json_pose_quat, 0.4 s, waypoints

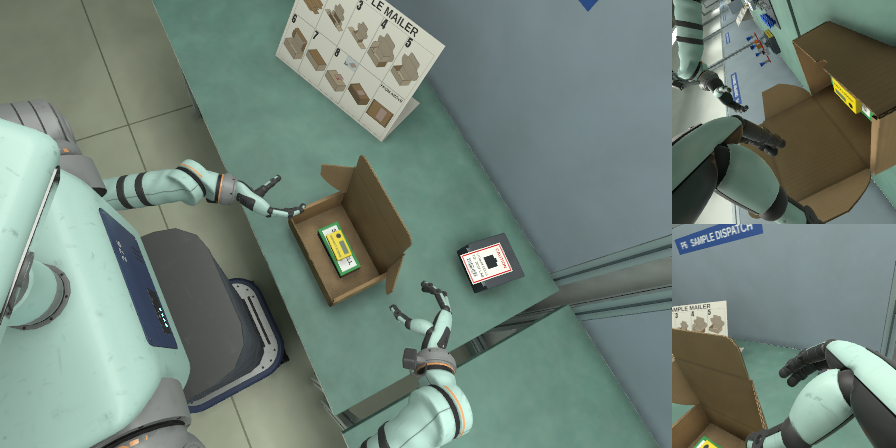R 448 -188 276, -8 79 -61, 99 11 1, 60, tips 13 3 104, 17 76 105, 4 75 105. L 352 129 179, 95 10 -31, -14 98 -13, 80, tips 13 7 104, 17 -86 105, 4 -86 105. Base. Camera 200 -178 971, 26 24 -94, 88 -46 12
{"right": {"position": [0.448, -0.188, 0.276], "rotation": [0.327, -0.596, -0.670, -0.300], "gripper": 0.060, "thumb": [0.013, 0.003, 0.104], "index": [0.017, 0.076, 0.105], "middle": [0.004, 0.075, 0.105]}, "left": {"position": [0.352, 0.129, 0.179], "rotation": [0.588, -0.095, 0.803, -0.010], "gripper": 0.080, "thumb": [0.013, 0.007, 0.104], "index": [0.017, -0.086, 0.105], "middle": [0.004, -0.086, 0.105]}, "base": [0.000, 0.000, 0.000]}

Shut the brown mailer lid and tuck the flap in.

{"right": {"position": [0.486, -0.131, 0.293], "rotation": [0.361, -0.608, -0.606, -0.364], "index": [0.017, 0.075, 0.105]}, "left": {"position": [0.348, 0.087, 0.189], "rotation": [0.686, -0.018, 0.727, -0.006], "thumb": [0.013, 0.007, 0.105], "index": [0.017, -0.086, 0.106], "middle": [0.004, -0.085, 0.105]}}
